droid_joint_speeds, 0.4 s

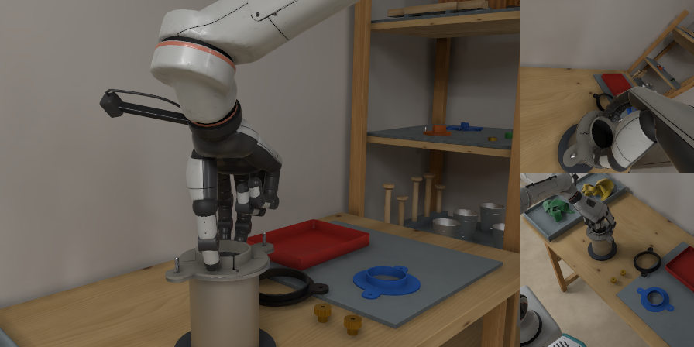R joints -30 14 103 -64 78 81, 598 152 171, 1 -1 -100, 57 -82 1, 71, tips 21 21 177, 34 113 178, 9 113 178, -14 58 85, -30 57 77. Torso joints 505. Base. Camera 27 574 404, 74 -64 -18, -65 -76 0

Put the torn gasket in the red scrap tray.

[0.00, -0.02, -0.01, 0.00, 0.02, -0.04, 0.59, 0.000, 0.000, 0.000, 0.000, 0.000, 0.000, 0.000, 0.000, 0.000, -0.002, 0.002, -0.008, -0.001, 0.002, -0.007, 0.000, 0.000, 0.000, 0.000]
